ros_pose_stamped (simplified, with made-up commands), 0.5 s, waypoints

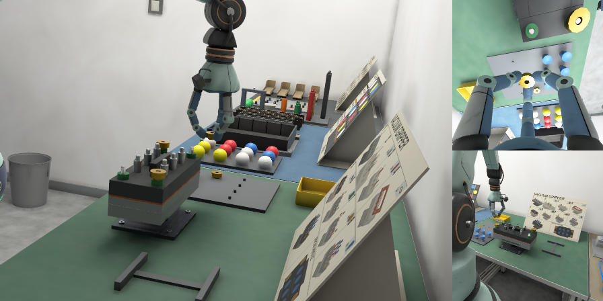R 474 129 151, -1 0 -100, -63 78 0, 20, tips 0 -19 146, 15 9 146, -15 9 146. Base. Camera 529 -1017 401, -2 97 -24, 99 4 10
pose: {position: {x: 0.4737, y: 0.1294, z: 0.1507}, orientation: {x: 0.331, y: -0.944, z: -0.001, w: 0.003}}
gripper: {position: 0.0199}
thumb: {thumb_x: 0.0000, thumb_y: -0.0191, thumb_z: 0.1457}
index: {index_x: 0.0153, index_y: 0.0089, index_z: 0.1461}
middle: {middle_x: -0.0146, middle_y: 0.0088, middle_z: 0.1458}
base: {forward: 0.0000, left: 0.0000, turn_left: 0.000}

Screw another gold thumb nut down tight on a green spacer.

pose: {position: {x: 0.4424, y: 0.0680, z: 0.1684}, orientation: {x: 0.648, y: -0.761, z: -0.001, w: 0.004}}
gripper: {position: 0.0050}
thumb: {thumb_x: 0.0000, thumb_y: -0.0080, thumb_z: 0.1404}
index: {index_x: 0.0000, index_y: 0.0002, index_z: 0.1376}
middle: {middle_x: -0.0005, middle_y: -0.0012, middle_z: 0.1378}
